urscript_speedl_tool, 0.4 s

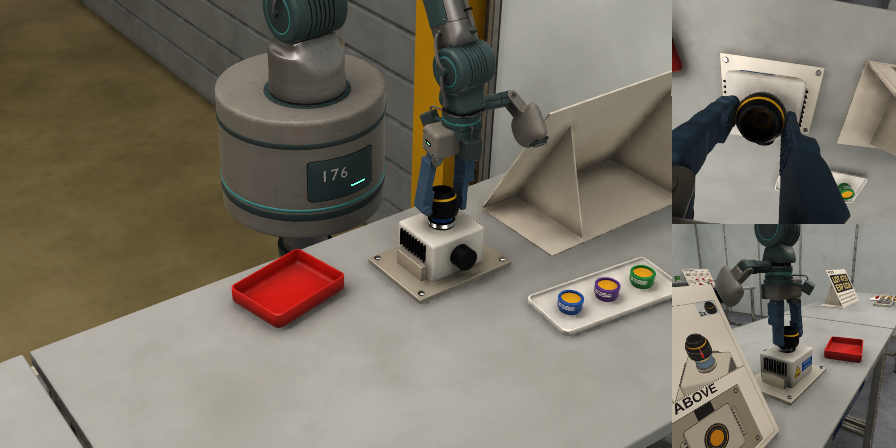R 191 961 1563, 0 100 0, 91 0 41, 54. Base. Camera 1082, -1 54 84, 100 1 0

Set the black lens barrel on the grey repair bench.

speedl(in_tool([0.000, 0.003, -0.007, -0.04, 0.23, 0.00]), a=5)
rq_move(127)
set_base([0.000, 0.000, 0.000])
